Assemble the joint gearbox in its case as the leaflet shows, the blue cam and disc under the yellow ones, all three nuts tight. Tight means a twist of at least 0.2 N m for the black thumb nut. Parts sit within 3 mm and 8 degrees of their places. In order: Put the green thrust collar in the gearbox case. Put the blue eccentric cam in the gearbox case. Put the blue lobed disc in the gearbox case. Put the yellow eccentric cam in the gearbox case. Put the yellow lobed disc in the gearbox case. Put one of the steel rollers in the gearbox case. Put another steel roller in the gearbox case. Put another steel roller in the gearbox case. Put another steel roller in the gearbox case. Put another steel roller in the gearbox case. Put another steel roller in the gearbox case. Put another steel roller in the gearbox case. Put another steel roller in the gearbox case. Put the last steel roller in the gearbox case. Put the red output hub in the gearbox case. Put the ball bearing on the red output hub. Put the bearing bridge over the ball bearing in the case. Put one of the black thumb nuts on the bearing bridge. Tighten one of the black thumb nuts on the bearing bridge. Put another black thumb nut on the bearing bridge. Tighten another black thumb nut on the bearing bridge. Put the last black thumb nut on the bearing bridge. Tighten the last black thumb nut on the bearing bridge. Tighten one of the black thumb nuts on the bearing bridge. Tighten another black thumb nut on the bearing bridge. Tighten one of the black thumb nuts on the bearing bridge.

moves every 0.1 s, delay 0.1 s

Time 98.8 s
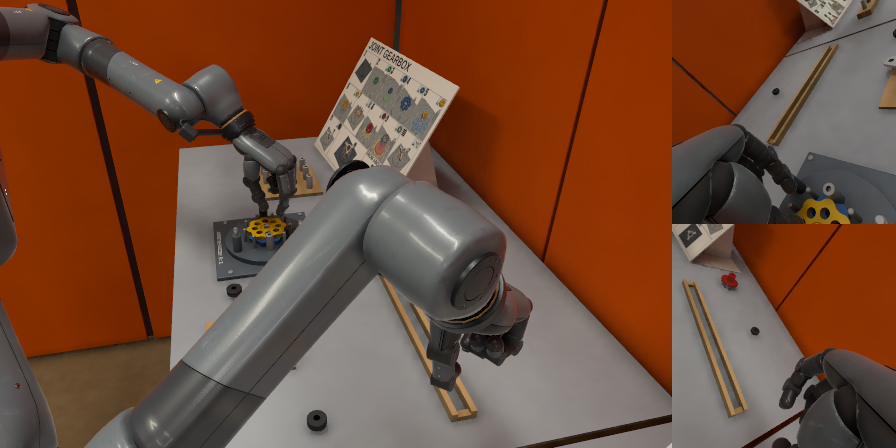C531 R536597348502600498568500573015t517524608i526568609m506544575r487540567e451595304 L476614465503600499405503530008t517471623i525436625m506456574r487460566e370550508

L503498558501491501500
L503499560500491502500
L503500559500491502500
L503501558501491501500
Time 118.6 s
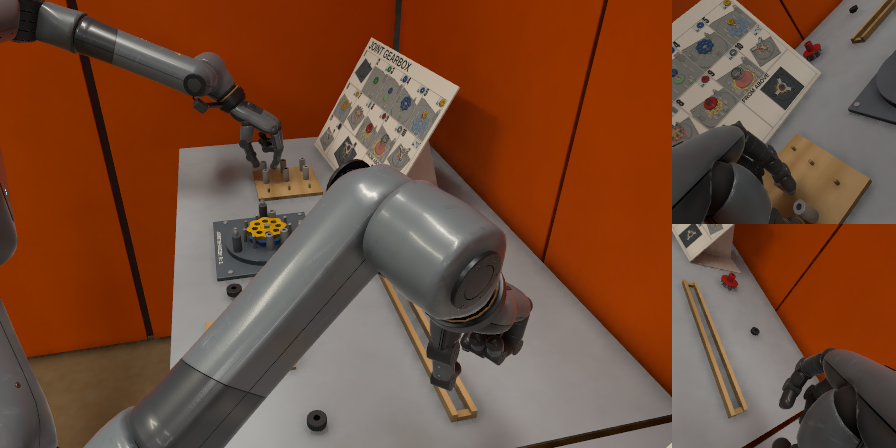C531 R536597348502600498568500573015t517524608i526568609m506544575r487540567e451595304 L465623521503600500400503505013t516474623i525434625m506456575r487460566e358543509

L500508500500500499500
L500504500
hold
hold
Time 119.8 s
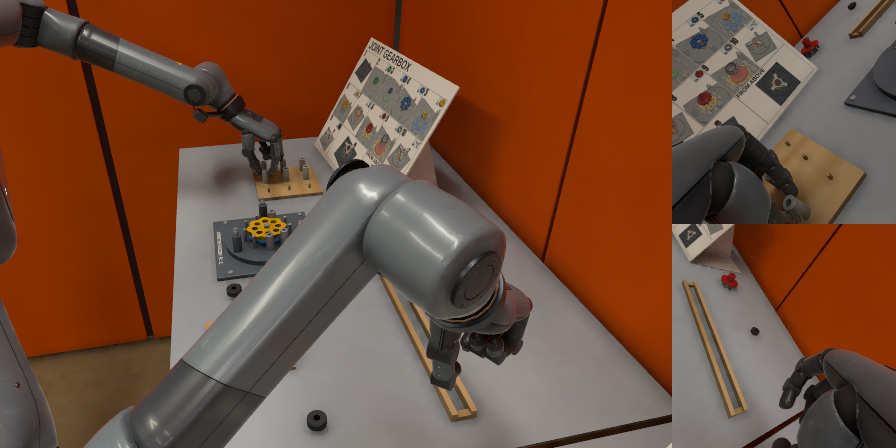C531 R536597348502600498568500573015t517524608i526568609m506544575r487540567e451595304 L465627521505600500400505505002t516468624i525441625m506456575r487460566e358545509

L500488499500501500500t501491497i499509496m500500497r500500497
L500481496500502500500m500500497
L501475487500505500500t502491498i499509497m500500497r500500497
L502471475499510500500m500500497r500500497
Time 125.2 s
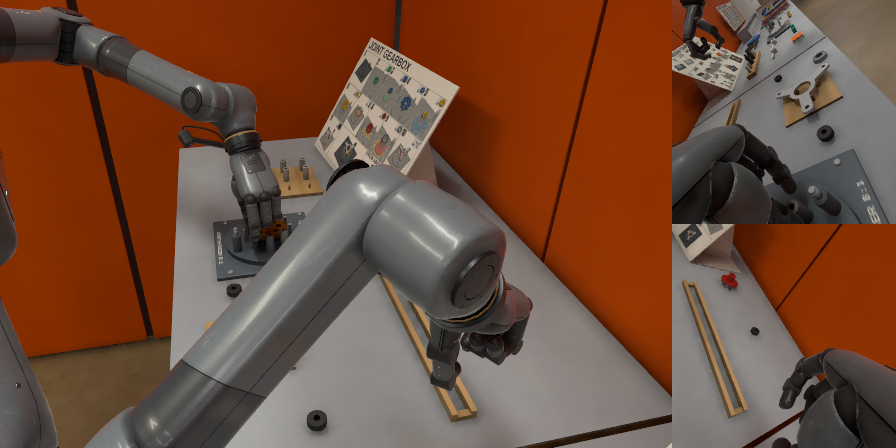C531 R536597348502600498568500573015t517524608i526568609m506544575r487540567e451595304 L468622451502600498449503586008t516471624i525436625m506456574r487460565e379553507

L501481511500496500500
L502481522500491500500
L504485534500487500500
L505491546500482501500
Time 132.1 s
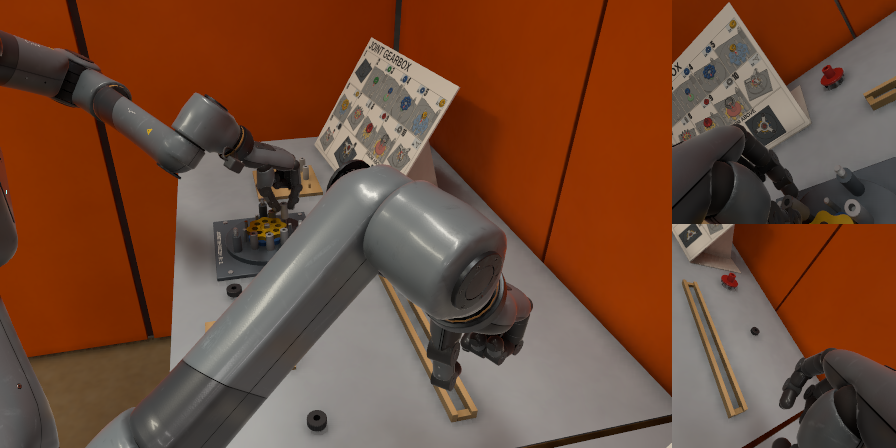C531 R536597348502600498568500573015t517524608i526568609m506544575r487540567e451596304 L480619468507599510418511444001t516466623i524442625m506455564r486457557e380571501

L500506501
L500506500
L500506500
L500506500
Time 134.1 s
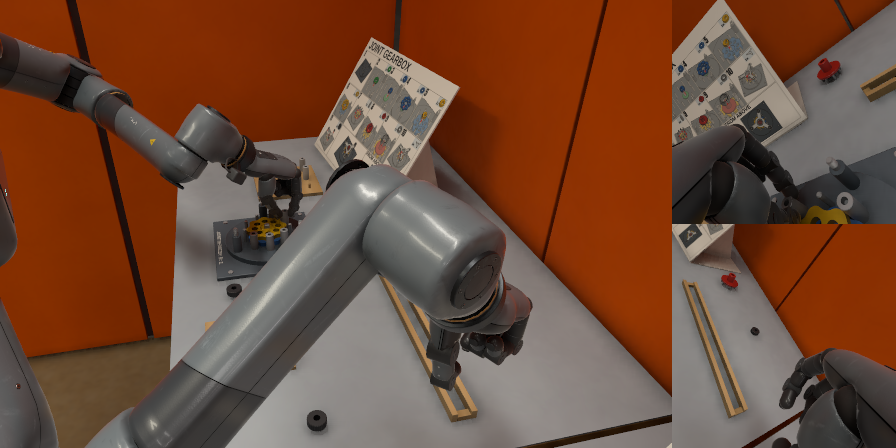C531 R536597348502600498568500573015t517524608i526568609m506544575r487540567e451596304 L481622468505599510417510444000t516466623i524444624m506455564r486457557e380572500

Le501496501
hold
hold
Lt503490498i499509497
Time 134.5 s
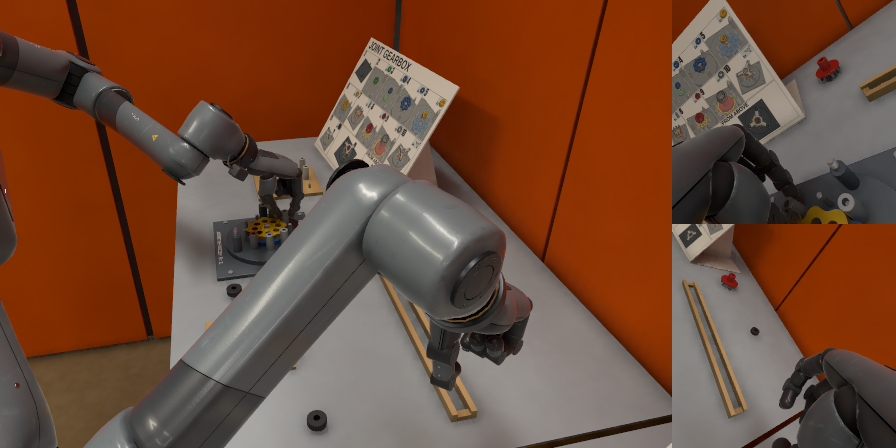C531 R536597347502600498568500573015t517524608i526568609m506544575r487540567e451595304 L481623468504599509417509444001t516466623i524443625m506455564r486457557e380571500

Lt502495499i500504499
Lt500500499i500499500
Lt500501500
Lt500501500i500498500
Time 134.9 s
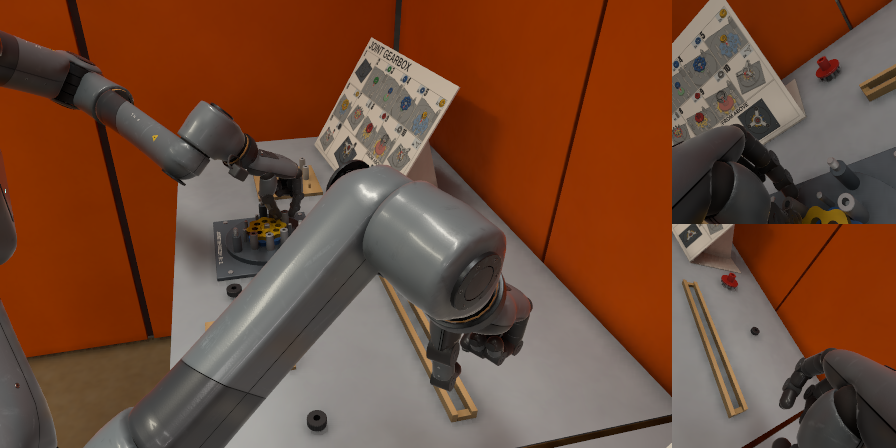C531 R536597348502600498568500573015t517524608i526568609m506544575r487540567e451595304 L481623468504599509417509444003t516468623i524442625m506455564r486457557e380571500

Lt500502500i500498500
Lt500503500i501496500
Li500497500
Lm500500501
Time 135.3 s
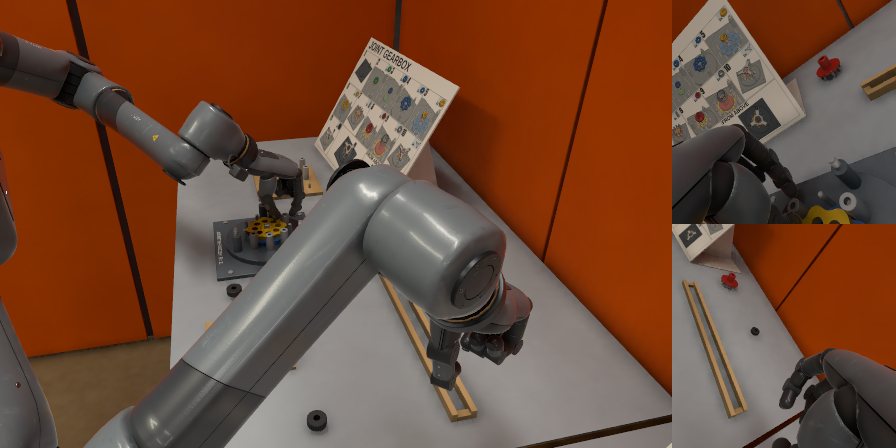C531 R536597348502600498568500573015t517524608i526568609m506544575r487540567e451595304 L481623468504599509417509444007t516471623i525439625m506455564r486457557e380571500

Lt501500500i500498500m500501505r500501505
Lm500500506
L500497500m500500506r500501505
L500494499i500499500m500500506r500501505
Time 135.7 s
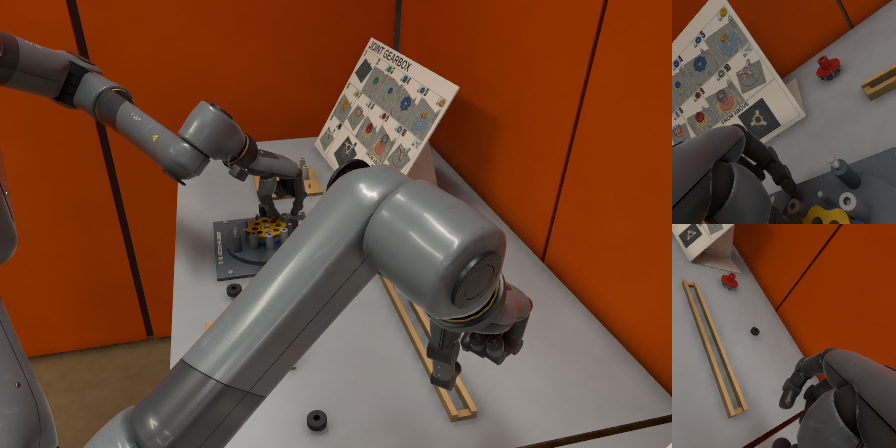C531 R536597348502600498568500573015t517524608i526568609m506544575r487540567e451595304 L481623468504599509417509444009t516471623i525437625m506456569r487459561e380571500

L499490499500502500500r500501505
L498487499499506501500m500500503
L497489498499511501500
L496494496499516501500m500500501
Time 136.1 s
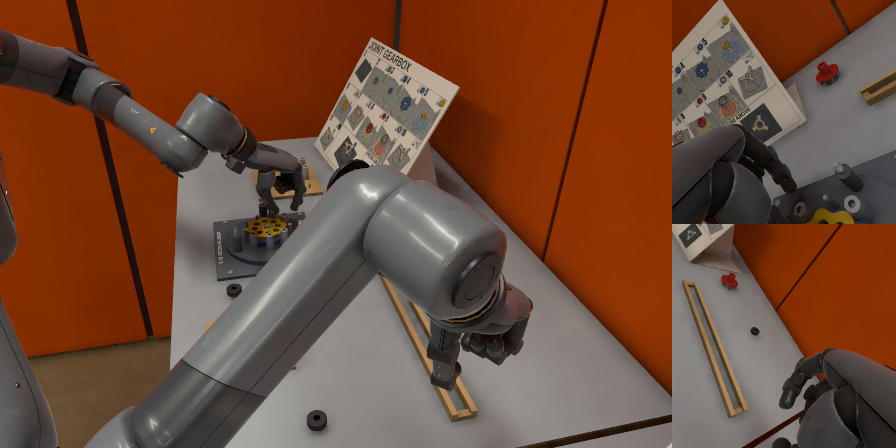C531 R536597348502600498568500573015t517524608i526568609m506544575r487540567e451595304 L480619468504600509415508448009t517471623i525436625m506456574r487460566e379569501

L494499495498521502500
L493500495498524503500
L492500494498526503500
L493499493498526502500e490478508
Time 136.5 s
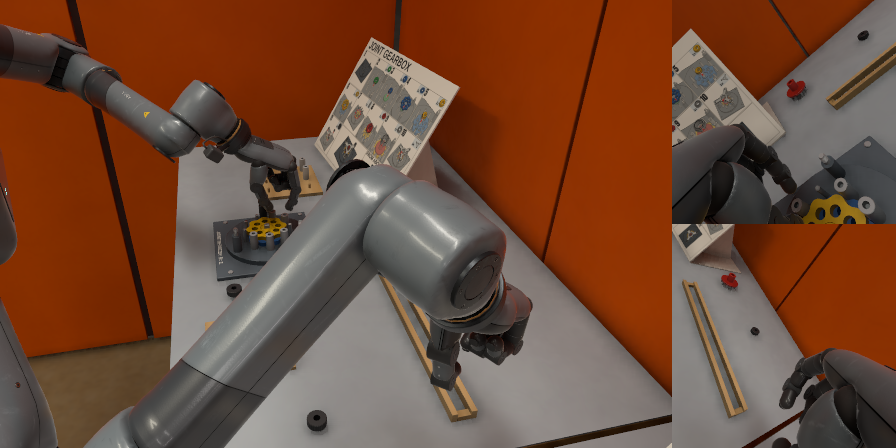C531 R536597348502600498568500573015t517524608i526568609m506544575r487540567e451595304 L477617465503600505402504480009t517471623i525436625m506456575r487460566e372562505

L493500494498526502500e494476507
L494500494498524502500
L495500495498520502500
L496500497498516502500
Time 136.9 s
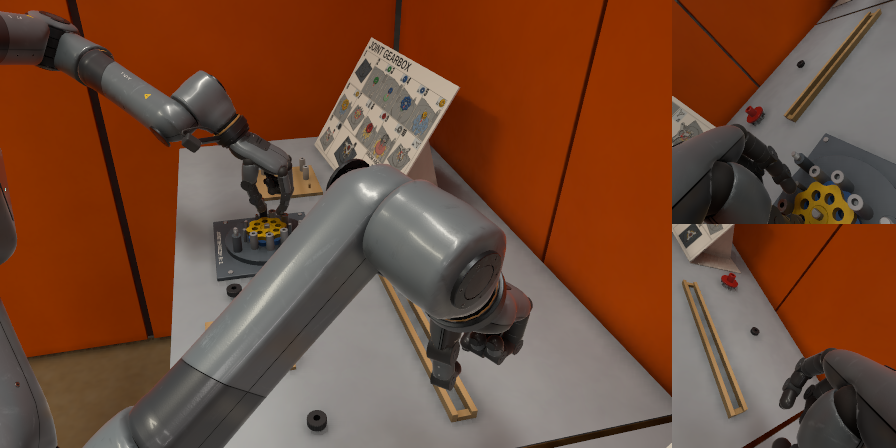C531 R536597348502600498568500573015t517524608i526568609m506544575r487540567e451595304 L474618462501600502401501516009t517471623i525436625m506456575r487460566e371553508

L498502498499510501500
L499505499499505501500
L499505500
hold
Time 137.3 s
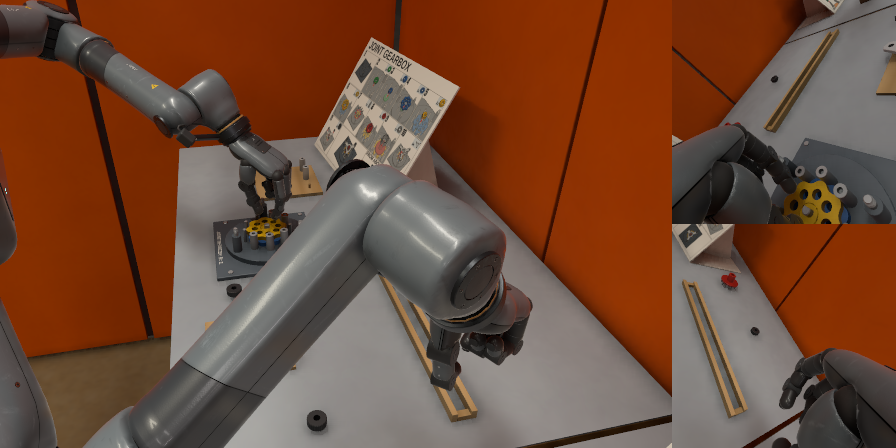C531 R536597348502600498568500573015t517524608i526568609m506544575r487540567e451595304 L473619462500600501404499530009t517471623i525436625m506456575r487460566e371551508

hold
Lt500501500i500499500
Lt500504500i500496500
hold
hold
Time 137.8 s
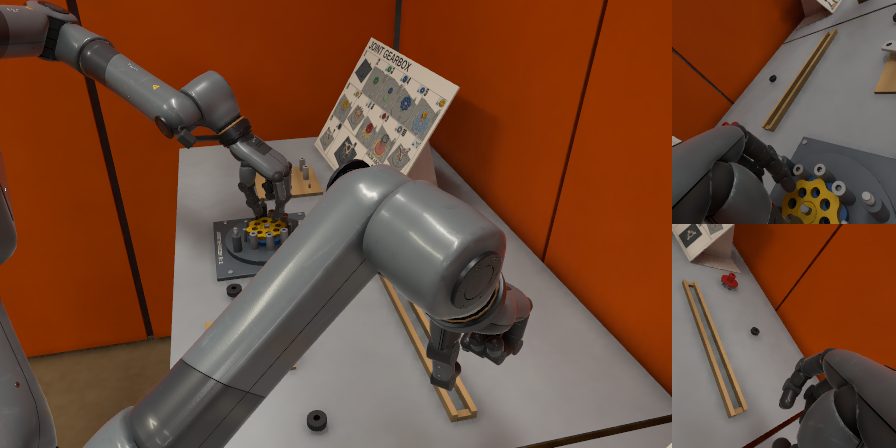C531 R536597348502600498568500573015t517524608i526568609m506544575r487540567e451595304 L473619462500600500404499529013t516474623i525433625m506456575r487460566e371551508

hold
hold
L499503500500499500500
L499507500500498499500
L498510500
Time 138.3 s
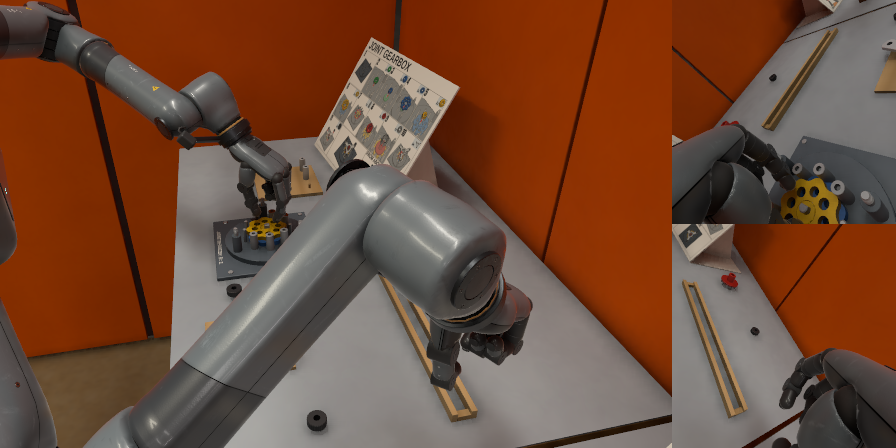C531 R536597348502600498568500573015t517524608i526568609m506544575r487540567e451595304 L473621462500600500404500528014t516475623i525432625m506456575r487460566e371552508

L498510500500499499500
L499507500500499500500
hold
hold
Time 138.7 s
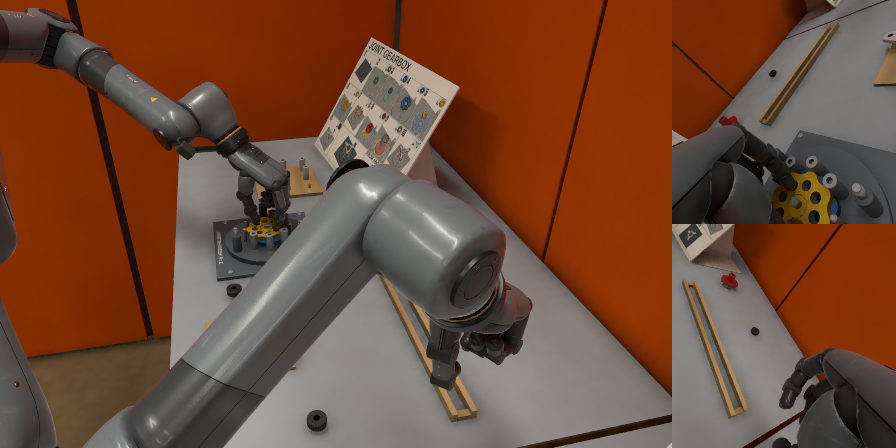C531 R536597348502600498568500573015t517524608i526568609m506544575r487540567e451595304 L472623462500600500404500527014t516475623i525432625m506456575r487460566e370554508

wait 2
L500501500
hold
L500502500
hold
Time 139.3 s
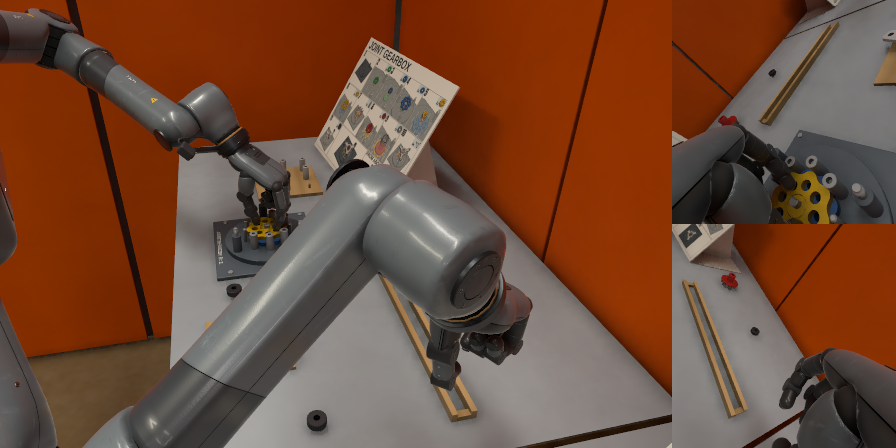C531 R536597348502600498568500573015t517524608i526568609m506544575r487540567e451595304 L473624462500600500404500527015t516475623i525432625m506456575r487460566e370555507

L500501500
L500502500
hold
L500500500
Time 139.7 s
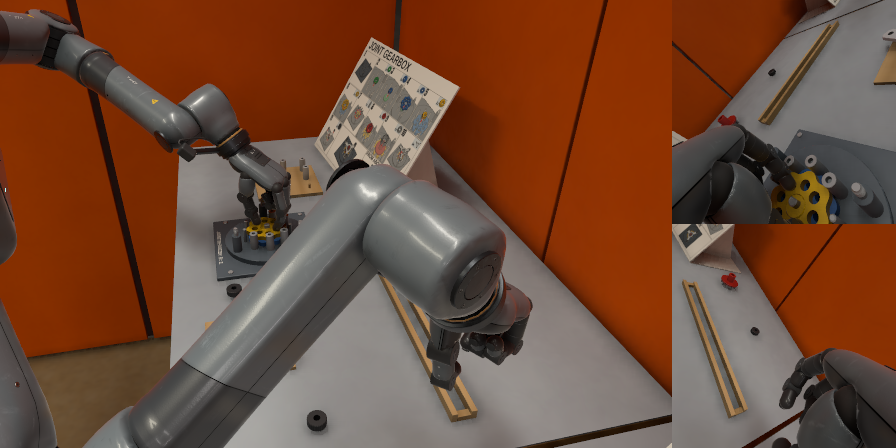C531 R536597348502600498568500573015t517524608i526568609m506544575r487540567e451595304 L473624462500600500404500527014t517475623i525432625m506456575r487460566e371555507

hold
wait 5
L499500500500502500500
L499500500500505500500
L500500500500505500500
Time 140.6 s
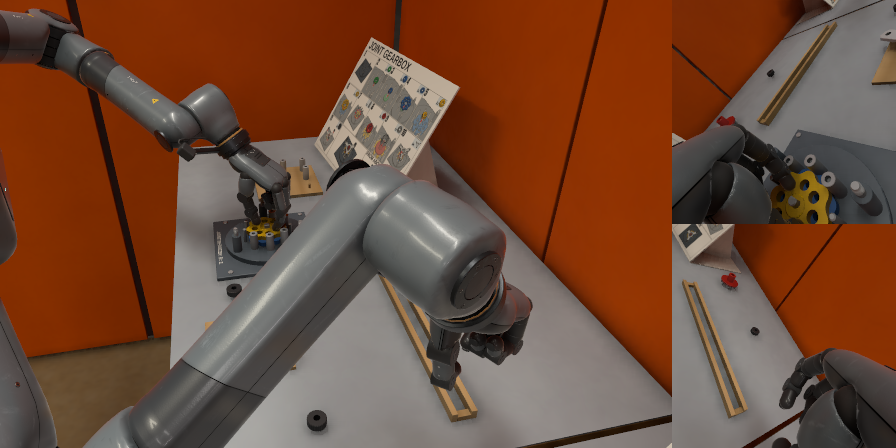C531 R536597348502600498568500573015t517524608i526568609m506544575r487540567e451595304 L472624462500600500405500530014t517475623i525432625m506456575r487460566e371554508

hold
hold
L500498500
L499496500
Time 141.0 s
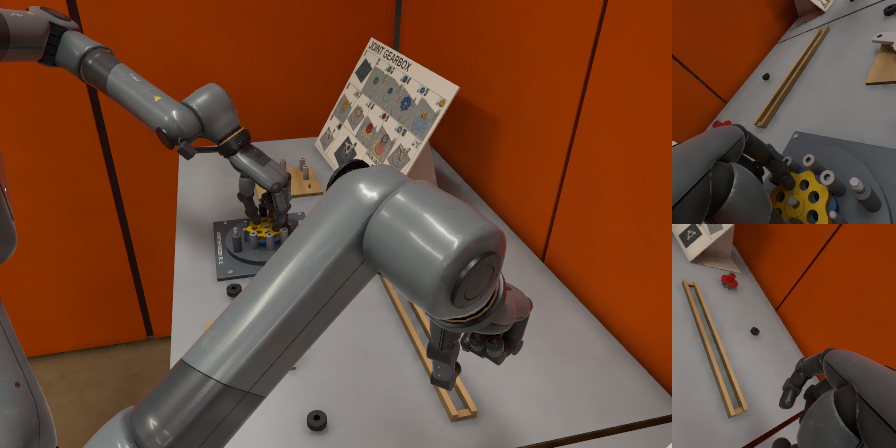C531 R536597348502600498568500573015t517524608i526568609m506544575r487540567e451595304 L473624462500600500405500532014t517475623i525432625m506456575r487460566e371553508

L500494500
L500492501
L501490505500499500500
L503489511500498500500
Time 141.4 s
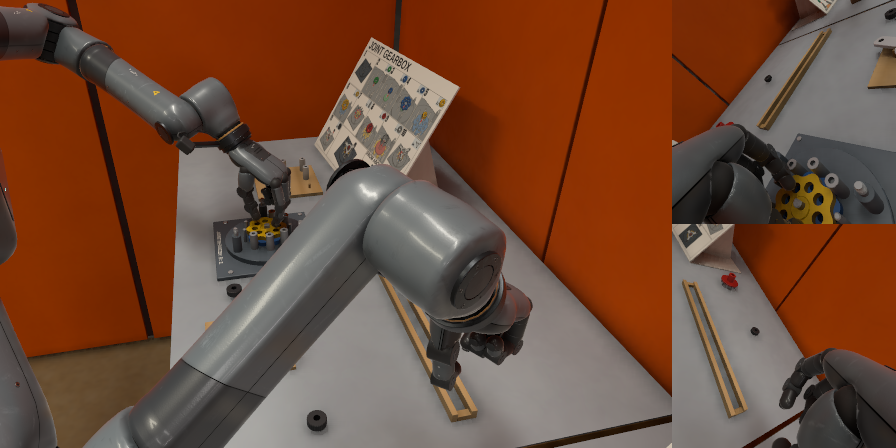C531 R536597348502600498568500573015t517524608i526568609m506544575r487540567e451595304 L472621462500600500405500532014t517475623i525432625m506456575r487460566e371552508

L505485521500495500500
L507480533500492500500
L510481544500489500500
L511486552500488500500
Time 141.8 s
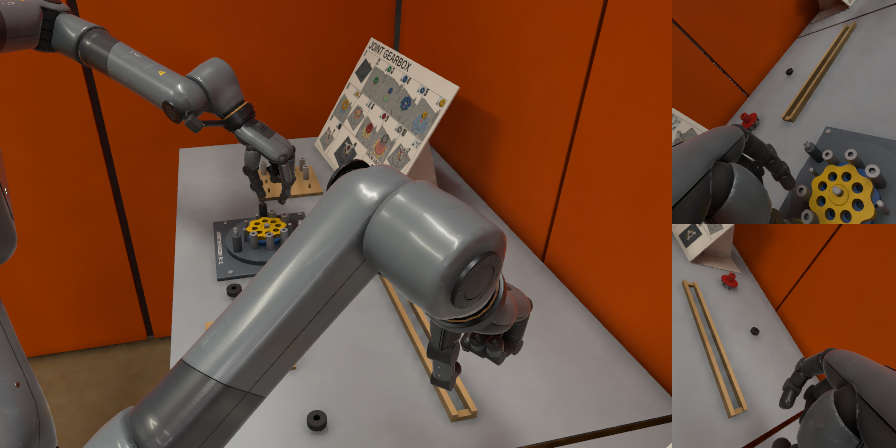C531 R536597348502600498568500573015t517524608i526568609m506544575r487540567e451595304 L476613476500600500402500521014t517475623i525432625m506456575r487460566e368546509

L512492556500487500500
L512497557500486500500
L512500555500486500500
L512501554501487500500e511499500
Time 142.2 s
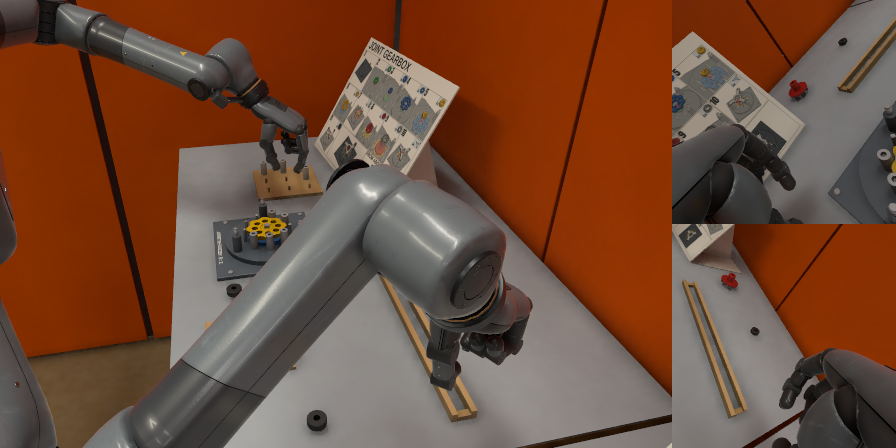C531 R536597348502600498568500573015t517524608i526568609m506544575r487540567e451595304 L481611501500600500400500500014t517475623i525432625m506456575r487460566e369544509

L512505553501487500500
L511510549500488500500
L508518539500491500500
L506521529501493500500
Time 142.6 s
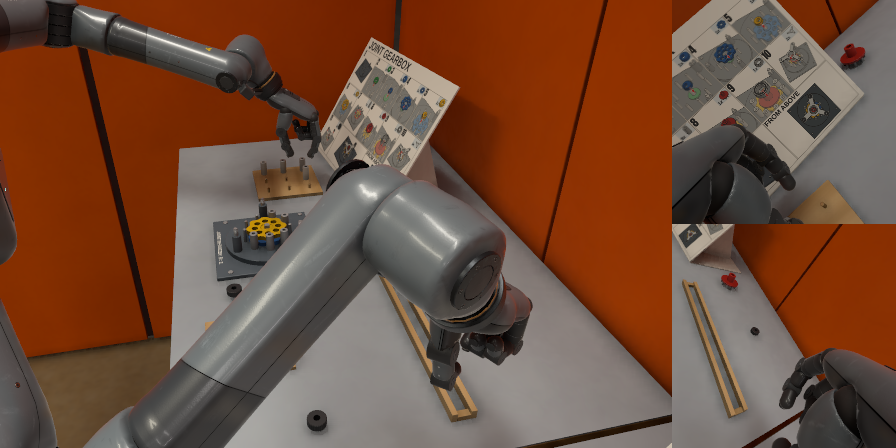C531 R536597348502600498568500573015t517524608i526568609m506544575r487540567e451595304 L486616521500600499401499484014t517475623i525432625m506456575r487460566e375547509

L503518517501495500500
L501511508
L500506502
L500502500501500500500
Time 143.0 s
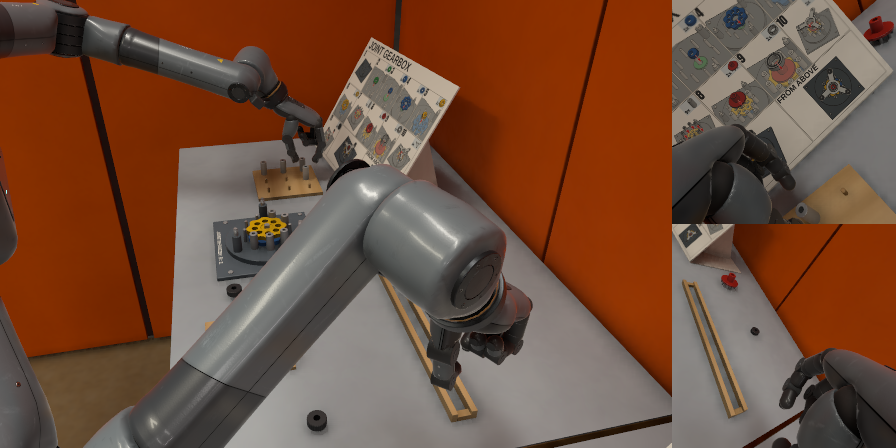C531 R536597348502600498568500573015t517524608i526568609m506544575r487540567e451595304 L487621526500600500402500479014t517475623i525432625m506456575r487460566e377550508

hold
hold
L499501500500500498500
L499503500501500496500
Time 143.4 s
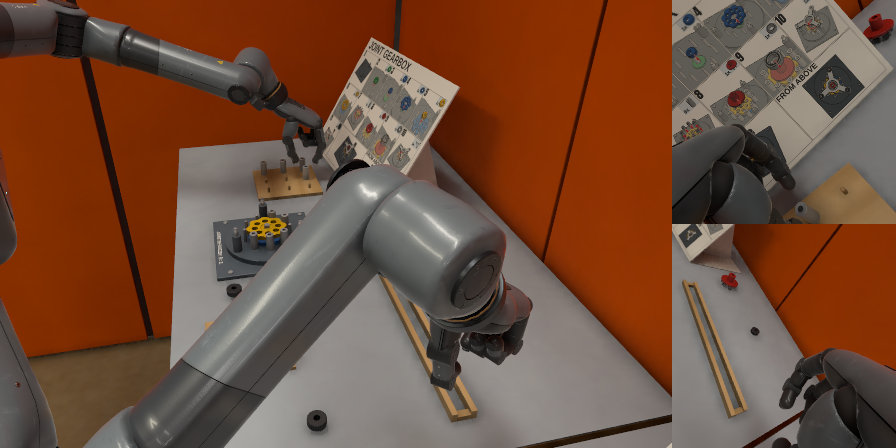C531 R536597348502600498568500573015t517524608i526568609m506544575r487540567e451595304 L487622526500600500402501479014t517475623i525432625m506456575r487460566e377550508

L499508500501500496500
L500512499
L500512499500500499500
L500509500
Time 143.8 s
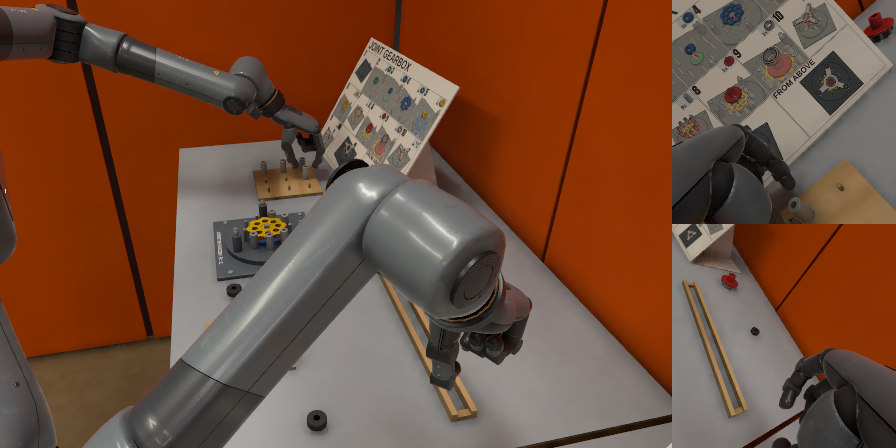C531 R536597348502600498568500573015t517524608i526568609m506544575r487540567e451595304 L487626526504600501402504479014t517475623i525432625m506456575r487460566e376553507

L500505500
hold
hold
Lt500497500i500502500
Lt500495500i499505500
